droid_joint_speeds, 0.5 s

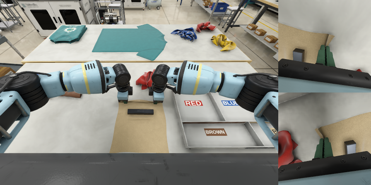R joints 97 23 -96 87 77 -78 -23, 506 -94 833, 0 0 -100, -100 2 0, 2. L joints 97 20 -95 85 77 -79 -25, 509 79 833, 0 0 -100, 100 -2 0, 2. Torso joints 452. Base. Head 0 52. Camera 161 0 1360, 62 0 -79, 0 -100 0

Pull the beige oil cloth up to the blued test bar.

[0.04, 0.04, 0.02, 0.11, 0.02, -0.05, 0.05, 0.97, 0.04, 0.04, 0.02, 0.10, 0.02, -0.05, 0.05, 0.96, 0.001, 0.000, 0.000, 0.000, 0.00, 0.00]
